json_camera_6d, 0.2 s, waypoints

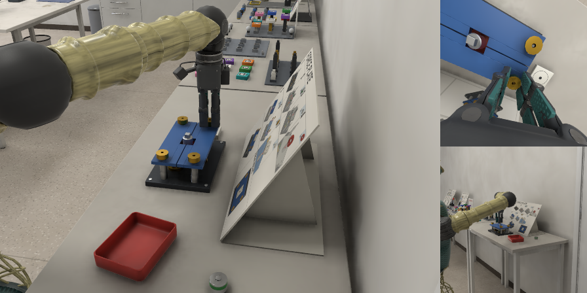R -26 -75 1026, 0 86 50, 1 -50 86, 23. Base. Camera 1358, 1 -87 -50
{"arm": {"position": [-0.026, -0.075, 1.026], "rotation": [-1.000, -0.008, 0.011, 0.014, -0.505, 0.863], "gripper": 0.023}, "base": [0.000, 0.000, 0.000]}

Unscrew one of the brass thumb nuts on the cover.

{"arm": {"position": [-0.027, -0.076, 1.026], "rotation": [-0.908, 0.207, -0.363, -0.418, -0.461, 0.783], "gripper": 0.018}, "base": [0.000, 0.000, 0.000]}
